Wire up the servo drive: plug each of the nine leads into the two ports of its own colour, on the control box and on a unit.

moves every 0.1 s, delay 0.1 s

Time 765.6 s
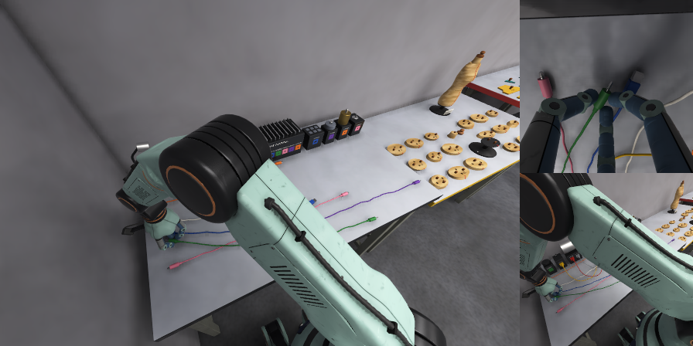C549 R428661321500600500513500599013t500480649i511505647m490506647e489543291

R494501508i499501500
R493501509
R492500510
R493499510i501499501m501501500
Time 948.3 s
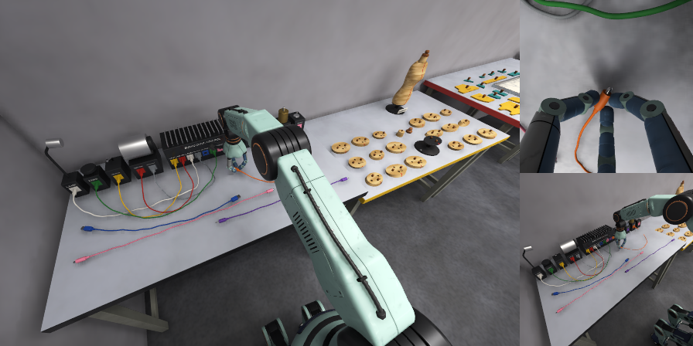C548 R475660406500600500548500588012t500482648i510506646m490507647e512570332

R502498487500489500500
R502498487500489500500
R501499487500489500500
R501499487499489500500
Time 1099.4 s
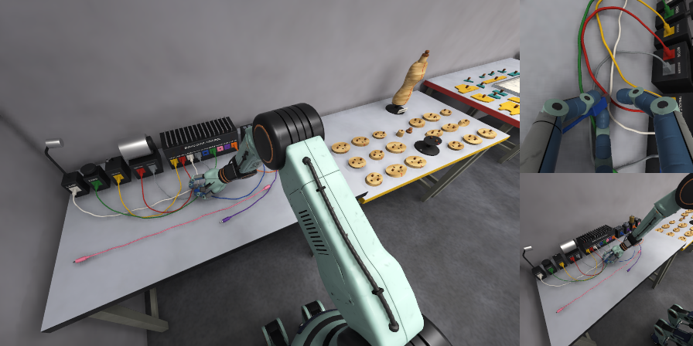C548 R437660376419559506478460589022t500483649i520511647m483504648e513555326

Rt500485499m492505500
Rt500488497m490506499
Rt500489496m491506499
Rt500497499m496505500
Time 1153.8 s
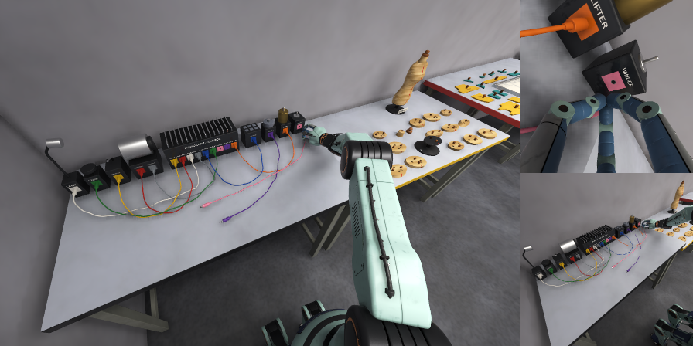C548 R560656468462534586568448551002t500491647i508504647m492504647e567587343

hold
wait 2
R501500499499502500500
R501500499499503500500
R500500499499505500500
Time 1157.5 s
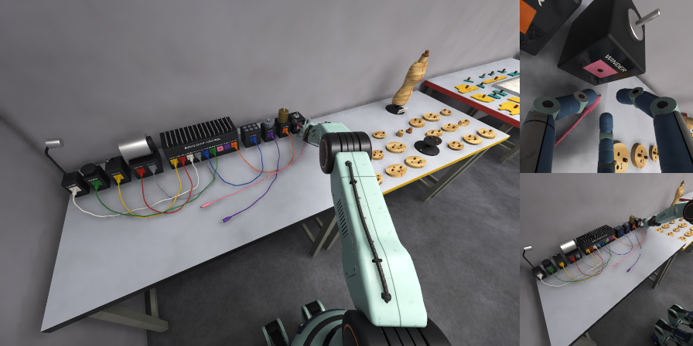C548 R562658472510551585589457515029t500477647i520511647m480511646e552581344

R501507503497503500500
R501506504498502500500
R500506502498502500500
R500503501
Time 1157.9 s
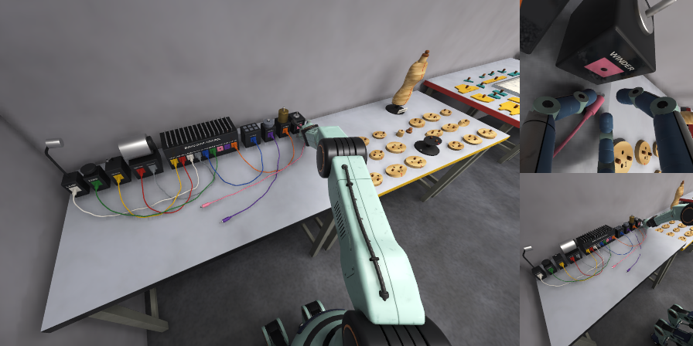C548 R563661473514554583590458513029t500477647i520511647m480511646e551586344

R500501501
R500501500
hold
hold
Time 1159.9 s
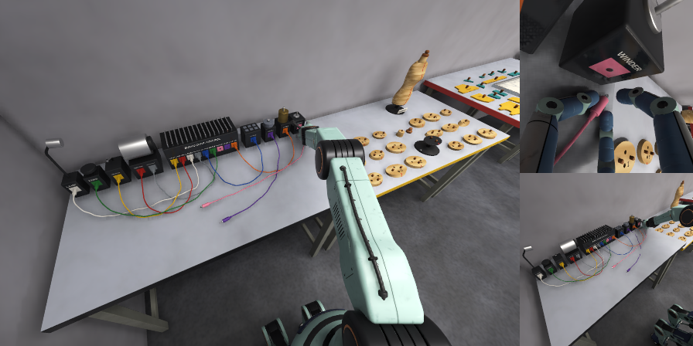C548 R562663473514555582590458512025t500481647i520511647m483510647e550588345

hold
Rt500504500m503499500
Rt500503500m502498500
Rm503498500
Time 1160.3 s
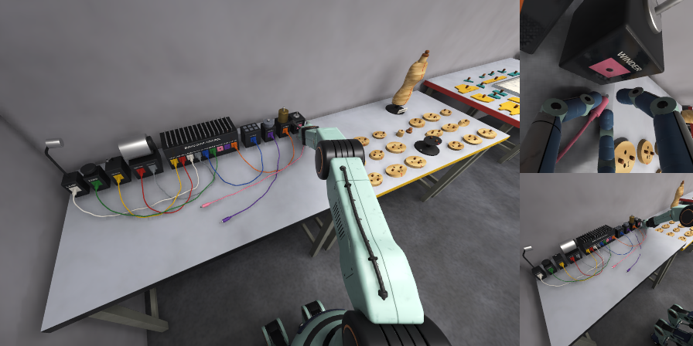C548 R562663473514555582590458512020t500485647i520511647m486509647e550588345

Rt500501500
Rm503498500
Rt500501499m503497499
Rm503497499
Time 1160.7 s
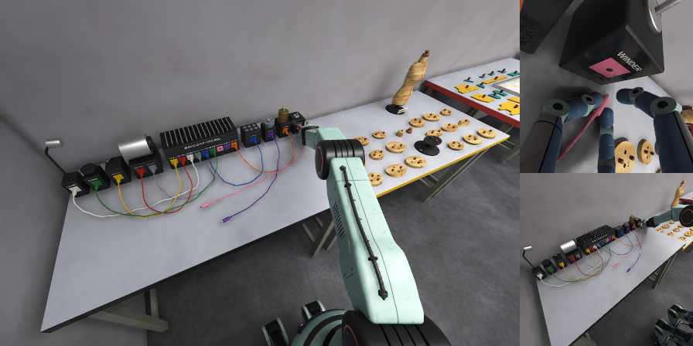C548 R562663473514555582590458512018t500486647i520511647m488508647e550588345

Rt500502499
Rt500503499m503497498
Rm502497498
Rt500504499
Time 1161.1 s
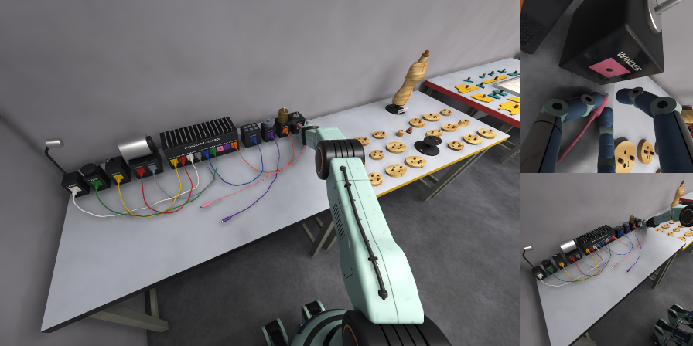C548 R562663473514555582590458512018t500486647i520511647m489507647e550588345

R500499499t500504498m502497498
R500498499
R500496498m502496498
R500496496
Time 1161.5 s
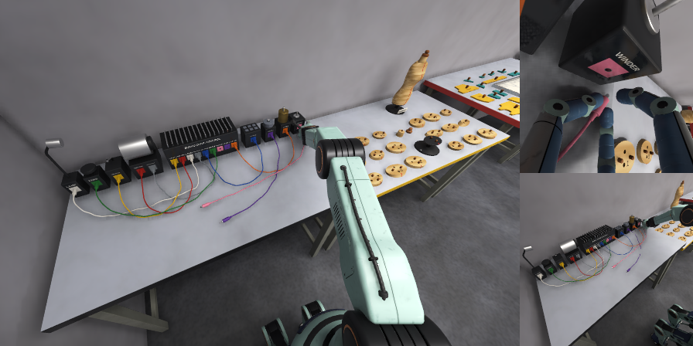C548 R562662473514555582590458512017t500487646i520511647m488507647e550587345

R501496493t500502499
R502497492
R502498494
hold
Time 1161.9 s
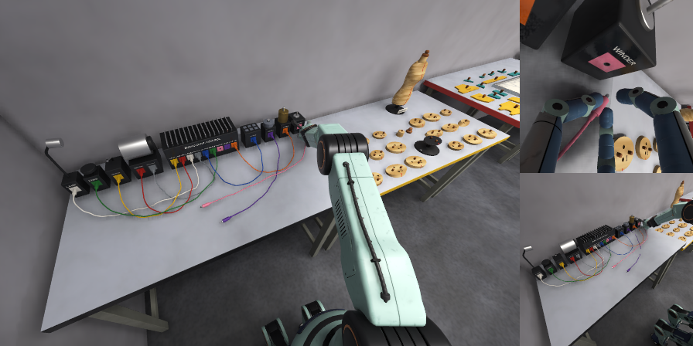C548 R563660470514555582590458512018t500487646i520511647m488507646e550582344

hold
hold
R500500498
R500500496500498500500
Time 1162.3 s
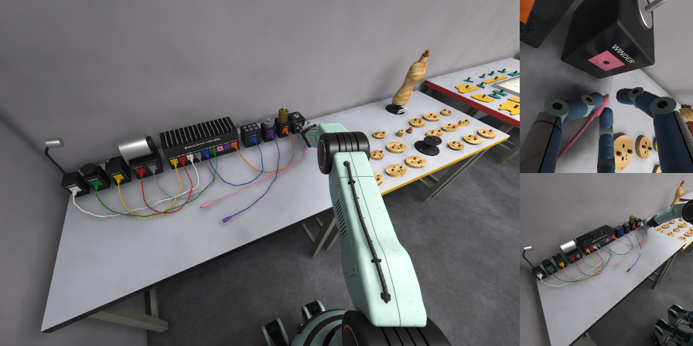C548 R563660470514555582590458512018t500487646i520511647m488507646e550581344

R500500493500497500500
R500500489500495500500
R500499486500493500500
R500500485500493500500
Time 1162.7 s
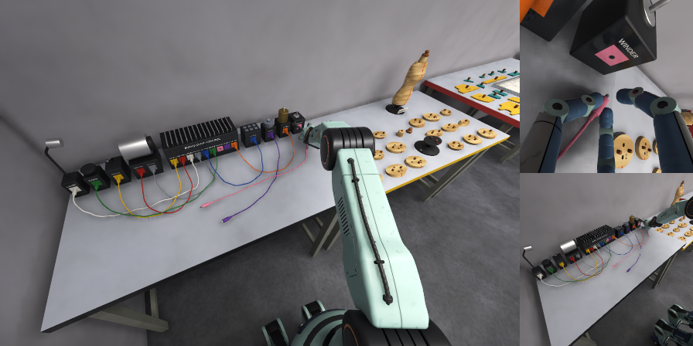C548 R563660466510555583589458517018t500487646i520511647m488507646e551577343

R500500484500492500500
R500499483500491500500
R500500483500491501500
R499500483499491501500
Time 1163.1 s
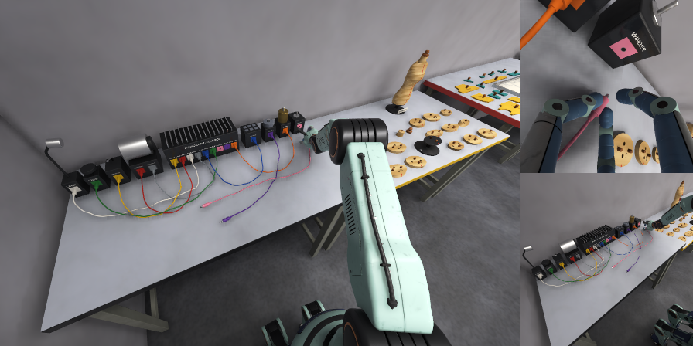C548 R563660459499554584586457528018t500487646i520511647m488507646e554570341

R500500483499492500500
R502499484500492500500
R502500484500491500500
R501500484500491500500
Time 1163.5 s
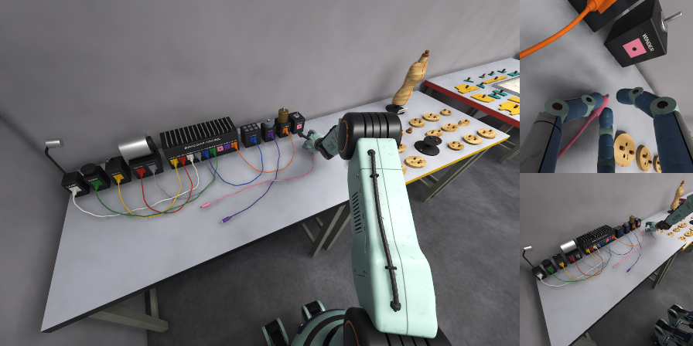C548 R563660452489554583582458539018t500487646i520511647m488507646e558565339

R500500483500491500500
R500500483500491500500
R500500483499491500500
R499501483499490501500
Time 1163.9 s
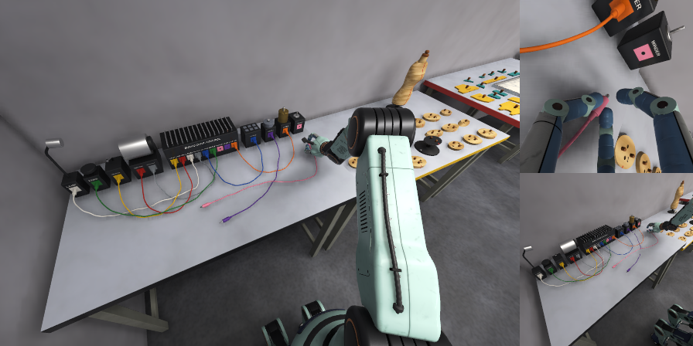C548 R563660444478554581576458549017t500487646i520511647m488507646e561561337

R498502483500489501500
R497502483500489500500
R496500484500489500500
R496499484500489500500
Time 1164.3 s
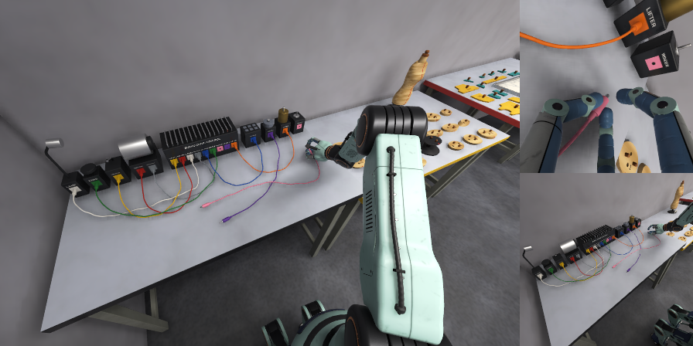C548 R561660436465555576567458561017t500487646i520511647m488506646e565559336

R496498485500489500500
R495498486500489500500
R494500487499489500500
R492501488499489500500
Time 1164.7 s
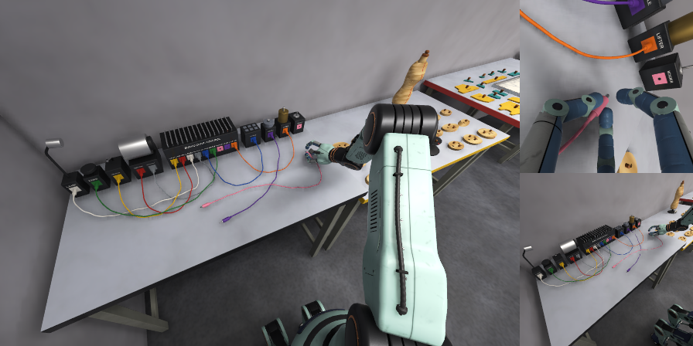C548 R559660430454555570557458571017t500487646i520511647m488506646e568558334

R492501489500489501500
R491501489500488501500
R490500490500488500500
R489499491500489500500
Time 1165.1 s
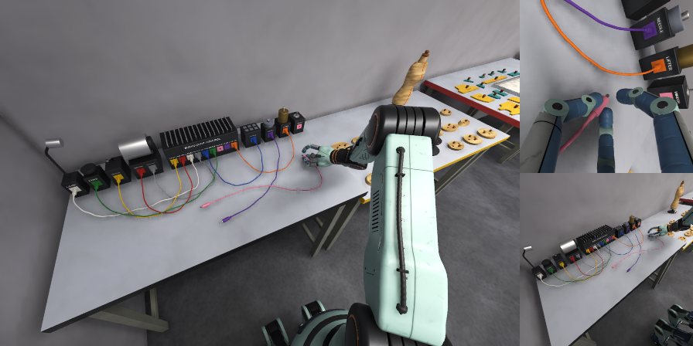C548 R554660424442555560544458580017t500487646i520511647m488506646e570559335

R488500493500490500500
R486500494500490500500
R485499497500492500500
R484499500500494500500
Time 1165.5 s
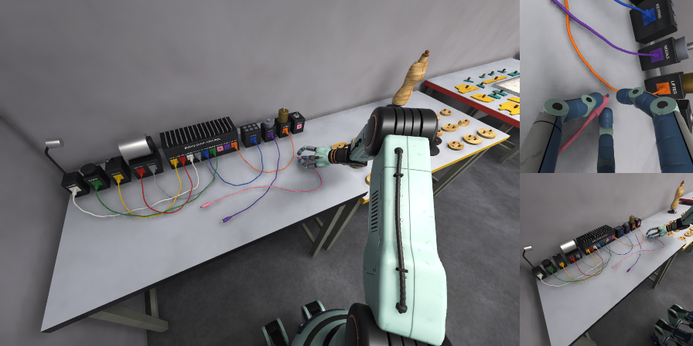C548 R548660421434555551531458585017t500487646i520511647m488506646e569560335

R485499502500495500500
R489499503500496500500
R493500503
R496501502500499501500
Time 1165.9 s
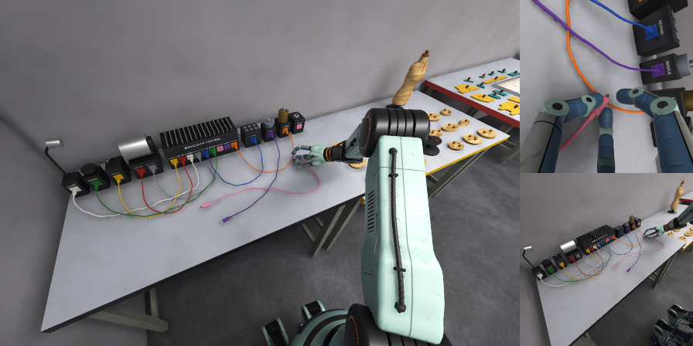C548 R543659422431555547525458587017t500487646i520511647m488506646e567561336

hold
hold
R499500500
R497500499500501500500
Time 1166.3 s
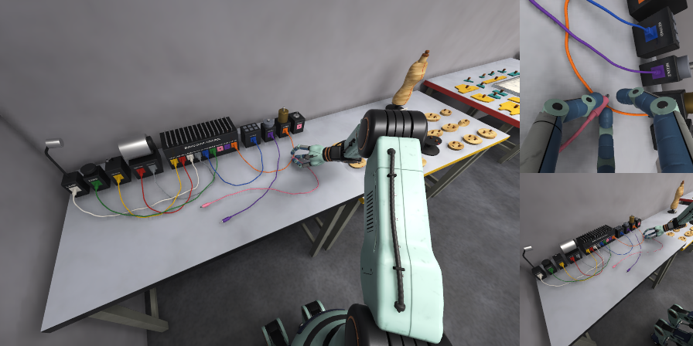C548 R542659422430554546525458587017t500487646i520511647m488506646e567562337

R494500499500503499500
R492499499500504499500
R491499497500504500500
R490500496500505500500
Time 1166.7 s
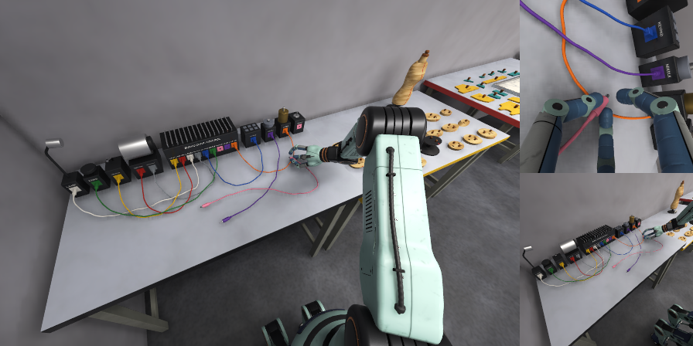C548 R539659422432555549529458586017t500487646i520511647m488506646e565560336

R490500496500506500500
R491501496500505500500
R493503496500503500500
R495504497500502500500
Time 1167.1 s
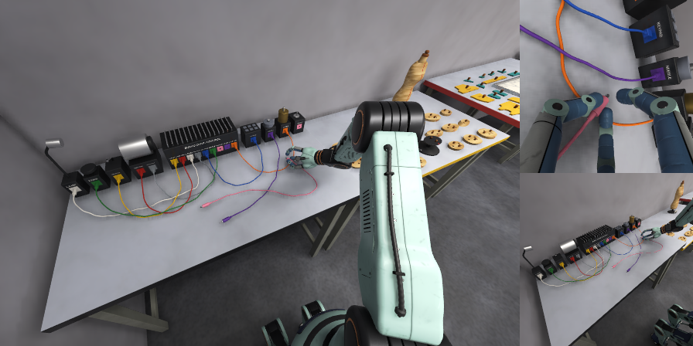C548 R535660420436555554535458584017t500487646i520511647m488506646e561557335

R497503498
R498502499
hold
R500501500
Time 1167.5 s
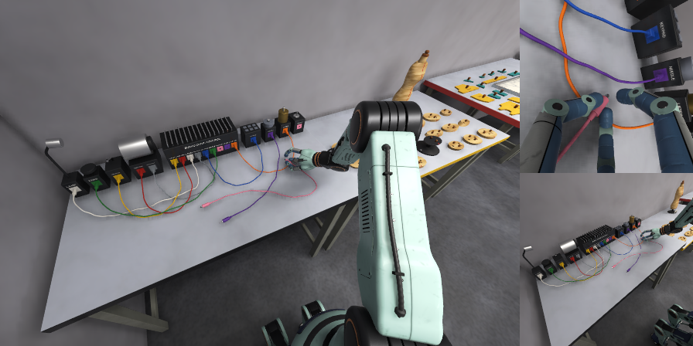C548 R534661419437555555536458583017t500487646i520511647m488506646e560557335

hold
hold
Rt500491500m492505500
Rt500485499m491505499
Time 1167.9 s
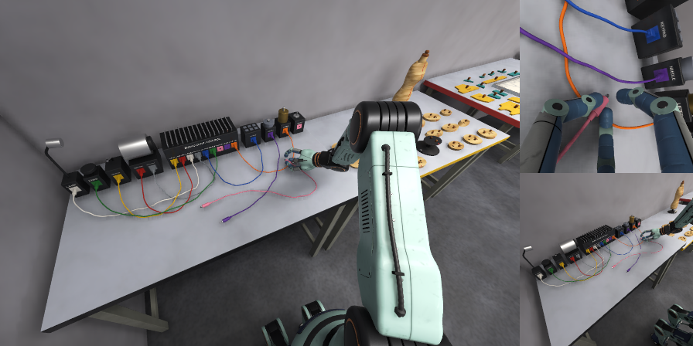C548 R534661419437555555536458583018t500486646i520511647m488506646e560557335

Rt500486498m491505498
Rt500495500m496503500
Rt500504501m500500501
Rm502499502
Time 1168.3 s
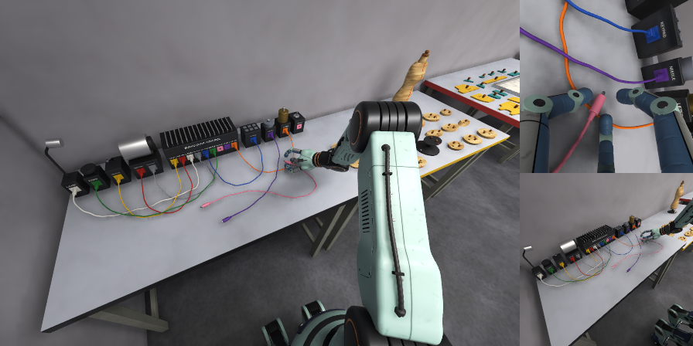C548 R534661419437555555536458583033t500473645i520511647m479512645e560557335

Rt500505501
hold
Rm501500500
Rm501500500
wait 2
R500499500
R501498500500499500500
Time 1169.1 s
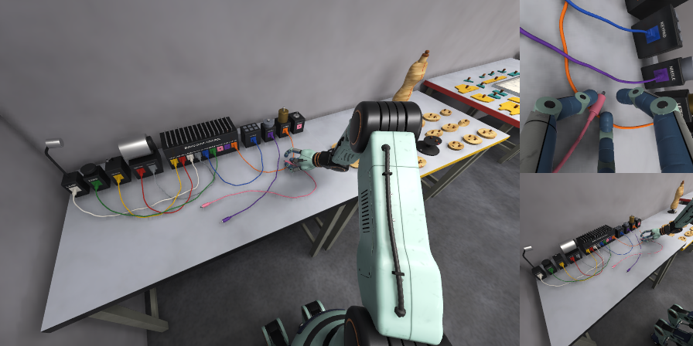C548 R534661419437555555536458583027t500479647i520511647m482510647e560557335

R502497498500498500500
R503497497500496500500
R506498497500495501500
R508499496500494501500
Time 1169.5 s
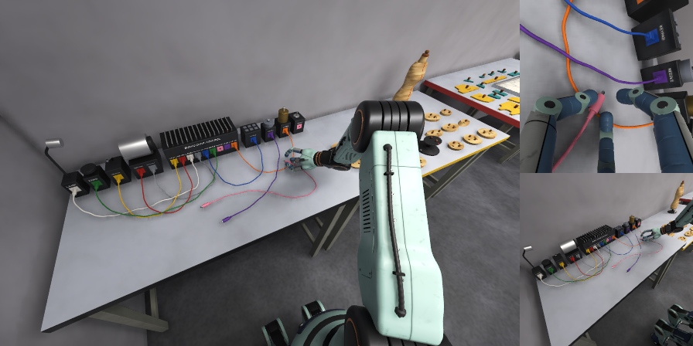C548 R535660419435555553533458584027t500479647i520511647m482510647e561556335

R509500495500494501500
R507501494500495501500
R506501495501497500500
R505502497501498500500
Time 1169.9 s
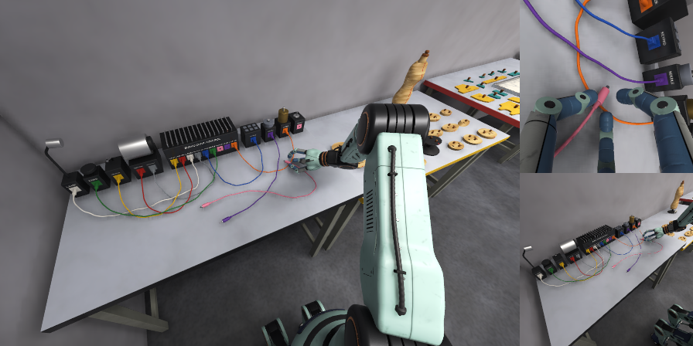C548 R538660416430554548527458587027t500479647i520511647m482510647e565558335

R503502498500498500500
R502501499
hold
hold
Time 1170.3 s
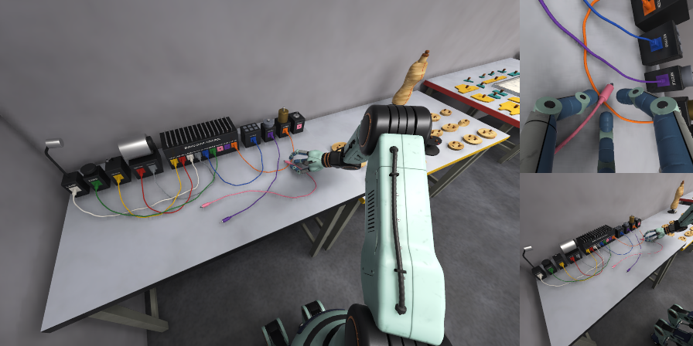C548 R540661415429553546525458587027t500479647i520511647m482510647e566559335

Rt500507500i497498500m506496500
hold
hold
Rm503499500
hold
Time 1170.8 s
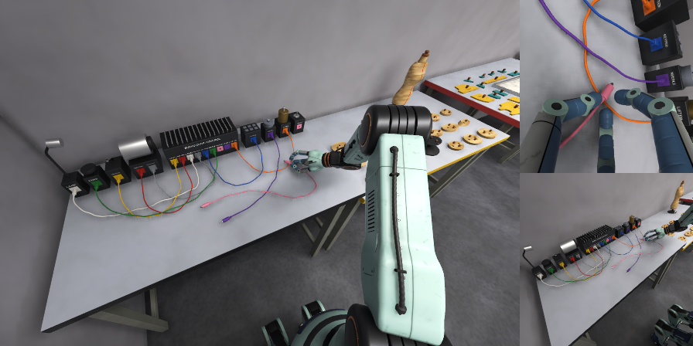C548 R540660415429553546525458587017t500486647i517510647m487507647e566559335

Rm501500500
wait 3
R500502500
R499505501
R499506502
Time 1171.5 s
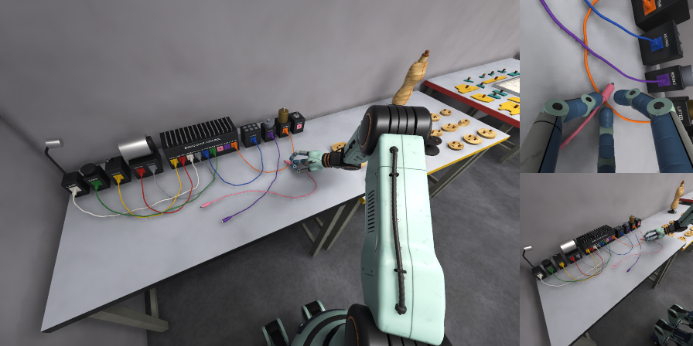C548 R540661415429553546525458587015t500486647i517510647m488507647e566559335

R499505502
R499504501
R500503501
hold
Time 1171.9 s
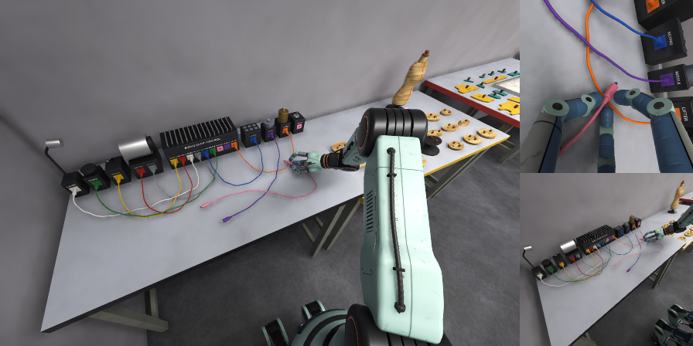C548 R539663416429553546525458587015t500486647i517510647m488507647e566561336

hold
hold
Rt500506500i490495500m505497500
Rt500511500
Rt500511500
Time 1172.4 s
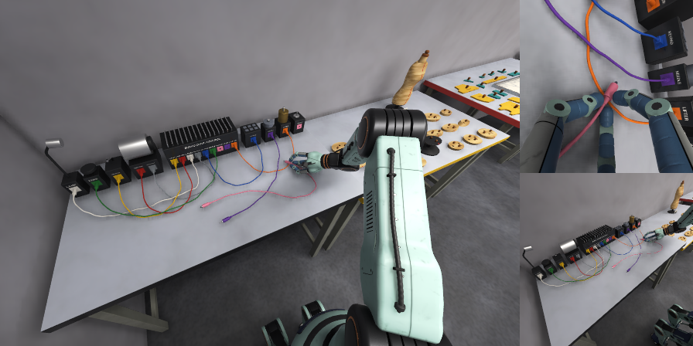C548 R540663416429553546525458587009t500489647i513508647m490506647e566562336

Rt500506499
Rt500504497m505493497
Rt500502495m506489495
Rt500499495m508487493
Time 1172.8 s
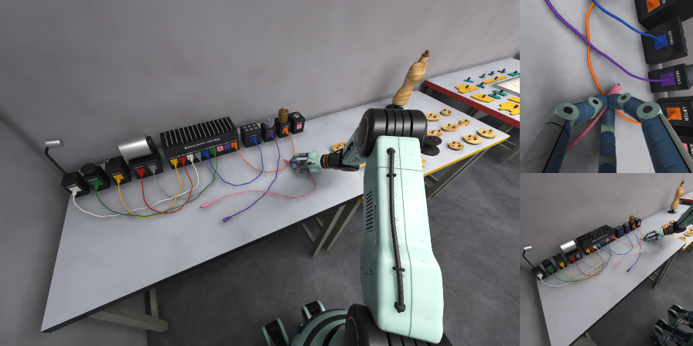C548 R539663416429553546525458587002t500493648i508505647m491507648e566562336

Rt500499494i499498499m509486491
Rt500503493m510488491
hold
hold
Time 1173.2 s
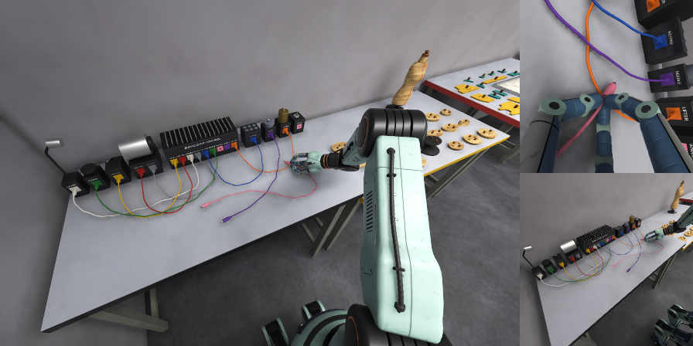C548 R539663416429553546525458587003t500486644i506501645m492499645e566562336

hold
Ri501504502m501507503
Ri502507503m502512504
R500498500i503509504m503515504
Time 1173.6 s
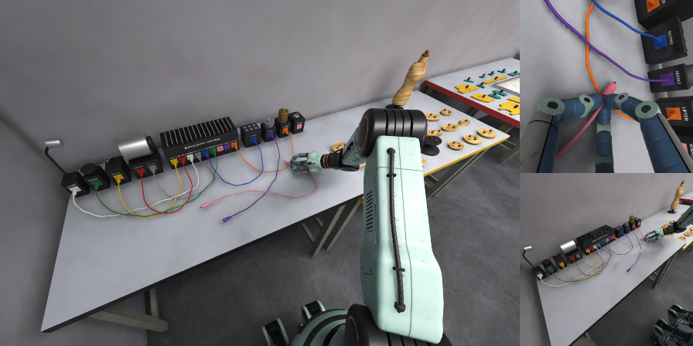C548 R539663416429553546525458587003t500488643i507503646m492503646e566562336

R500496500m502507501
R500494500500500501500t500501500i500499500m500497499
R500492500502500503500i498496498m499492498
R501490500503500505500i498495497m499492498
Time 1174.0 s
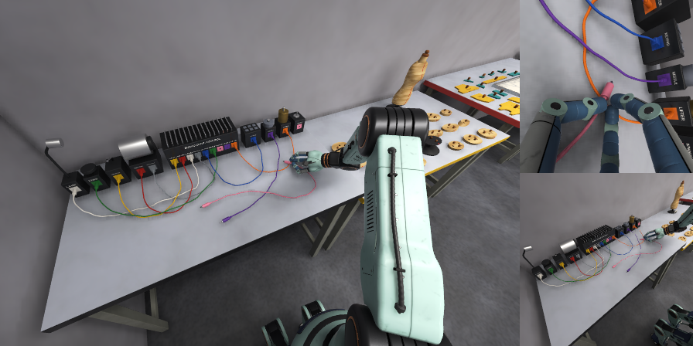C548 R539661416428552546525458587005t500493640i509508649m494510648e566561336

R502490499504500506500
R503491498504500505500i499498499
R502494498502500504500
R500497500501500503500
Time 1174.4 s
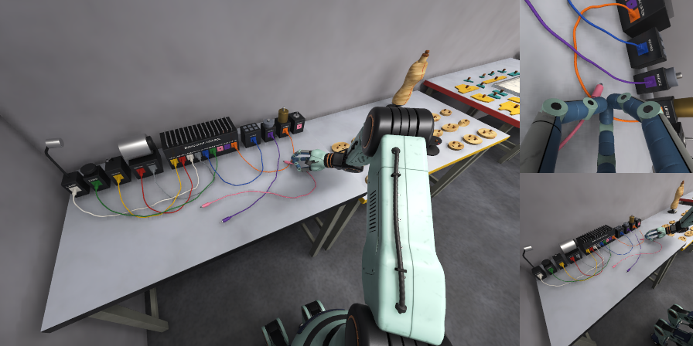C548 R540657416425544549529455585001t500493640i508505647m493504647e568560335

R499499500
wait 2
R500500500
hold
Rt500490506i509505500m494503500
hold
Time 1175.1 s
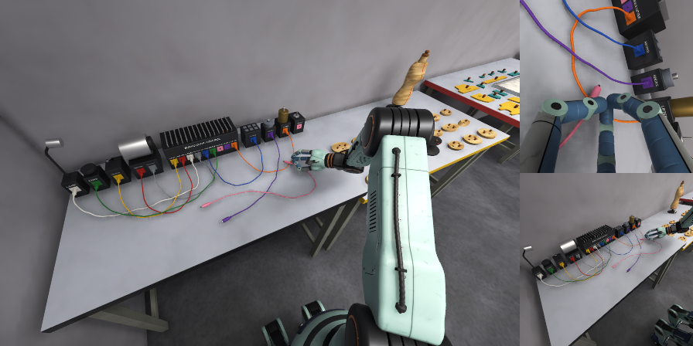C548 R540656416424543549529455584001t500493640i508504647m493504647e569560335

Rm495503500
hold
hold
hold
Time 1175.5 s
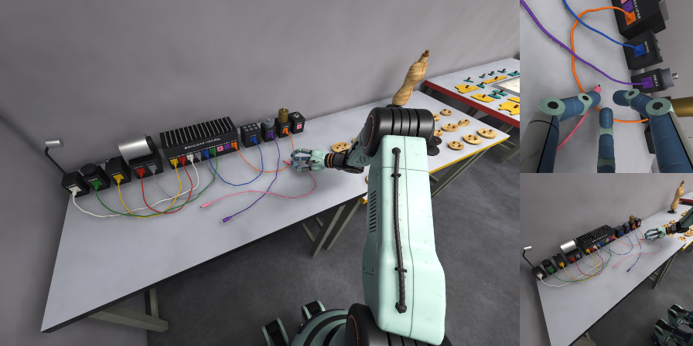C548 R540656416424543549529455584018t500483646i516509647m487507647e569560336

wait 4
R500501501500499499500
R499501501
R498502501499499498500
R498504502498498496500
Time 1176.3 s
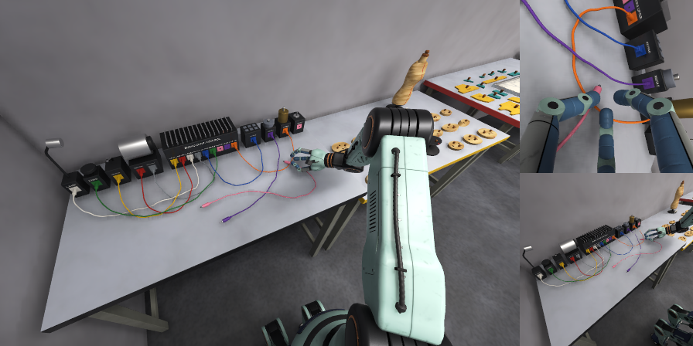C548 R540657416424544548528455585019t500483646i516509647m487507647e568561336

R498505502497497494500
R499505502496497494500
R500506501497497495500
R500506500498498496500
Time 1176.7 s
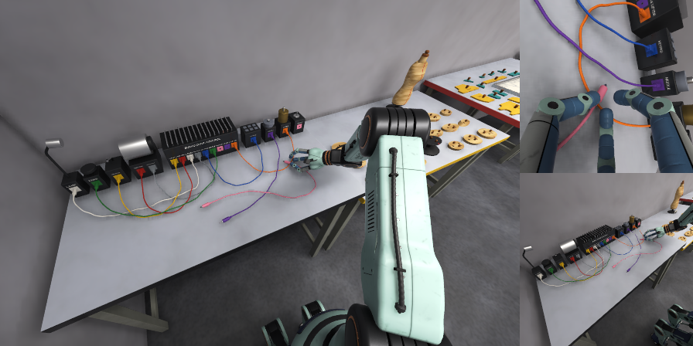C548 R539659416426552543521457588019t500483646i516509647m487507647e567561336

R500505500
R499504500
R499503500
R500502501
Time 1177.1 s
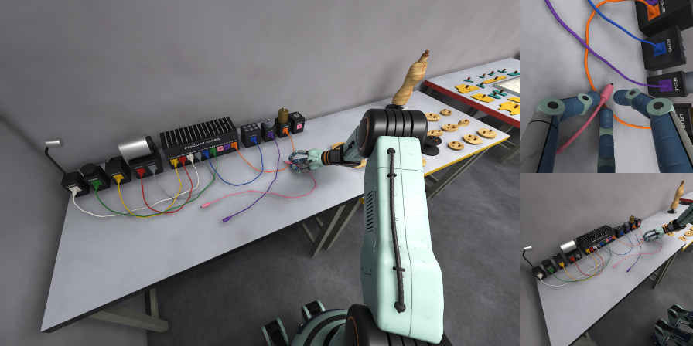C548 R539661416427554541519458589019t500483646i516509647m487507647e567562336

R500501500
hold
hold
Rt500504500i498499500m501499500
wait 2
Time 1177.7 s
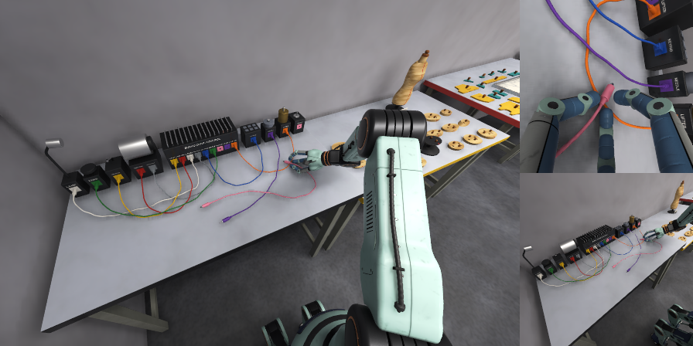C548 R539662416427554541519458589018t500483646i516509647m487507647e567562337

hold
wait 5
R500501501
R500503502
R500503501
